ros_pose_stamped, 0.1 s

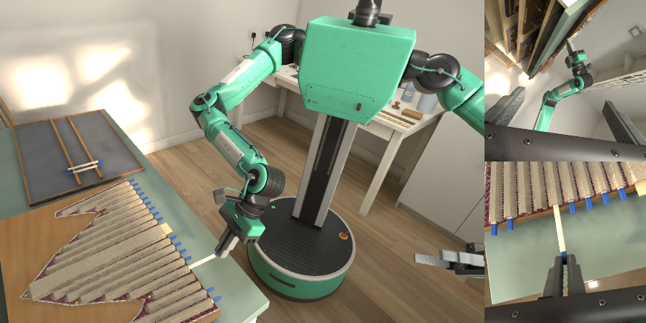R 741 -101 53, 43 -25 -87, -49 -87 0, 7. L 566 337 126, 26 -96 -8, 57 8 82, 110. Base. Camera 1128 102 628, -75 -33 -57, -46 89 8
right_pose: {position: {x: 0.7412, y: -0.1012, z: 0.0528}, orientation: {x: 0.935, y: -0.244, z: 0.250, w: 0.068}}
right_gripper: {position: 0.0069}
left_pose: {position: {x: 0.5656, y: 0.3367, z: 0.1265}, orientation: {x: 0.668, y: 0.308, z: -0.116, w: 0.667}}
left_gripper: {position: 0.1100}
base: {forward: 0.0000, left: 0.0000, turn_left: 0.000}

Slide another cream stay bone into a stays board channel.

right_pose: {position: {x: 0.7820, y: -0.1232, z: 0.0527}, orientation: {x: 0.935, y: -0.243, z: 0.250, w: 0.067}}
right_gripper: {position: 0.0000}
left_pose: {position: {x: 0.5655, y: 0.3369, z: 0.1268}, orientation: {x: 0.668, y: 0.308, z: -0.116, w: 0.667}}
base: {forward: 0.0000, left: -0.0001, turn_left: 0.000}
